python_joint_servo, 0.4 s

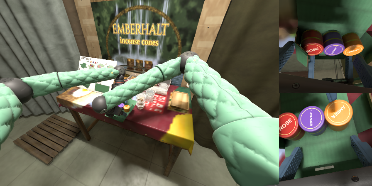R joints 99 20 -110 121 64 -99 139, 645 6 17, 46 -35 -81, -60 -80 0, 90. L joints 91 22 -95 90 -66 103 -151, 717 -6 59, -48 13 -87, -59 -78 22, 110. Torso joints 455. Camera 147 -20 512, 80 -19 -57, -23 -97 0
right.servo_j([1.720, 0.348, -1.914, 2.114, 1.123, -1.722, 2.434])
right.gripper.move(0.090)
left.servo_j([1.585, 0.387, -1.662, 1.567, -1.145, 1.798, -2.638])
left.gripper.move(0.110)
torso.move(0.455)

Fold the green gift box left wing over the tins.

right.servo_j([1.718, 0.351, -1.915, 2.113, 1.125, -1.716, 2.428])
left.servo_j([1.619, 0.345, -1.699, 1.538, -1.100, 1.853, -2.625])
torso.move(0.451)
